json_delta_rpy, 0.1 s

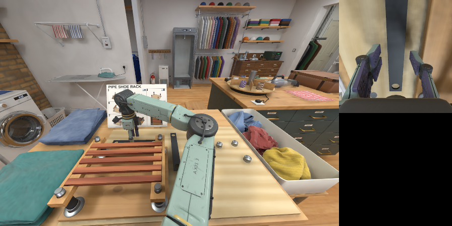R 758 19 51, 0 0 -100, -96 29 0, 54. Base. Camera 241 -28 511, 81 -26 -52, -31 -95 0

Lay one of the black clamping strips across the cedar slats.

{"arm": {"position": {"x": 0.1, "y": 0.3, "z": -5.3}}}
